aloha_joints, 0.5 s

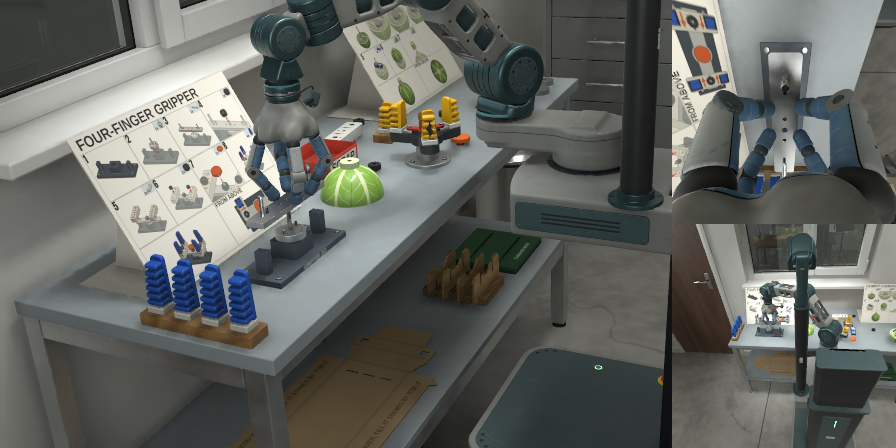R joints -1 -59 34 72 0 72 -75, 458 413 121, 1 3 -100, -71 70 1, 41, tips 0 -29 155, 32 0 155, 0 31 156, -29 0 156. Torso joints 459. Base. Camera -386 1677 706, 47 -79 -40, -87 -48 -9
[-0.020, -1.033, 0.601, 1.250, -0.007, 1.261, -1.300, 0.25, 0.000, -0.029, 0.155, 0.032, 0.000, 0.155, 0.000, 0.031, 0.156, -0.029, 0.000, 0.156, 0.459, 0.000, 0.000, 0.000]

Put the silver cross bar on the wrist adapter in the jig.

[-0.014, -1.031, 0.631, 1.266, -0.028, 1.226, -1.289, 0.16, 0.000, -0.006, 0.143, -0.006, 0.000, 0.134, 0.000, -0.008, 0.132, 0.009, 0.000, 0.132, 0.459, 0.000, 0.000, 0.000]
